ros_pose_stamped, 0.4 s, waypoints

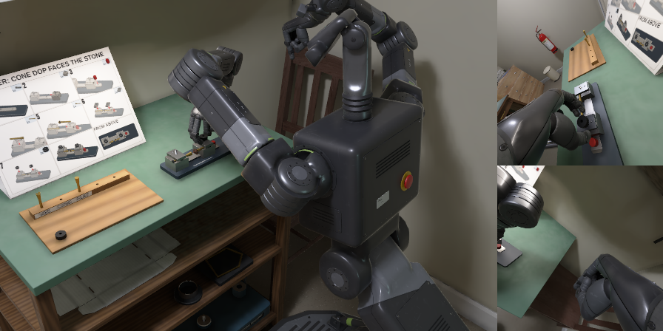R 432 -235 254, 0 0 -100, 100 0 0, 0, tips 22 44 80, 18 48 125, 6 44 75, -10 40 66, -22 38 59. L 500 66 74, 0 0 -100, 22 -97 0, 35, tips 15 -21 125, 24 -72 125, 7 -71 125, -10 -40 66, -21 -39 60. Camera -457 897 810, 57 -61 -55, -72 -69 2
right_pose: {position: {x: 0.4317, y: -0.2347, z: 0.2539}, orientation: {x: 0.707, y: 0.707, z: -0.002, w: 0.002}}
right_gripper: {position: 0.0000}
right_thumb: {thumb_x: 0.0216, thumb_y: 0.0440, thumb_z: 0.0803}
right_index: {index_x: 0.0177, index_y: 0.0478, index_z: 0.1246}
right_middle: {middle_x: 0.0062, middle_y: 0.0438, middle_z: 0.0746}
right_ring: {ring_x: -0.0102, ring_y: 0.0399, ring_z: 0.0660}
right_little: {little_x: -0.0224, little_y: 0.0383, little_z: 0.0593}
left_pose: {position: {x: 0.4999, y: 0.0663, z: 0.0736}, orientation: {x: -0.994, y: -0.112, z: 0.000, w: 0.000}}
left_gripper: {position: 0.0352}
left_thumb: {thumb_x: 0.0148, thumb_y: -0.0213, thumb_z: 0.1247}
left_index: {index_x: 0.0241, index_y: -0.0715, index_z: 0.1252}
left_middle: {middle_x: 0.0066, middle_y: -0.0713, middle_z: 0.1252}
left_ring: {ring_x: -0.0100, ring_y: -0.0399, ring_z: 0.0660}
left_little: {little_x: -0.0212, little_y: -0.0388, little_z: 0.0600}

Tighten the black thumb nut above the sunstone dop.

right_pose: {position: {x: 0.4312, y: -0.2353, z: 0.2536}, orientation: {x: 0.707, y: 0.707, z: 0.001, w: 0.001}}
right_thumb: {thumb_x: 0.0214, thumb_y: 0.0441, thumb_z: 0.0807}
right_index: {index_x: 0.0172, index_y: 0.0484, index_z: 0.1244}
right_middle: {middle_x: 0.0064, middle_y: 0.0433, middle_z: 0.0750}
right_ring: {ring_x: -0.0102, ring_y: 0.0399, ring_z: 0.0667}
right_little: {little_x: -0.0224, little_y: 0.0384, little_z: 0.0592}
left_pose: {position: {x: 0.4997, y: 0.0659, z: 0.0736}, orientation: {x: -0.994, y: -0.112, z: 0.000, w: 0.001}}
left_gripper: {position: 0.0270}
left_thumb: {thumb_x: 0.0148, thumb_y: -0.0273, thumb_z: 0.1247}
left_index: {index_x: 0.0240, index_y: -0.0675, index_z: 0.1252}
left_middle: {middle_x: 0.0066, middle_y: -0.0663, middle_z: 0.1252}
left_ring: {ring_x: -0.0100, ring_y: -0.0400, ring_z: 0.0662}
left_little: {little_x: -0.0217, little_y: -0.0397, little_z: 0.0593}
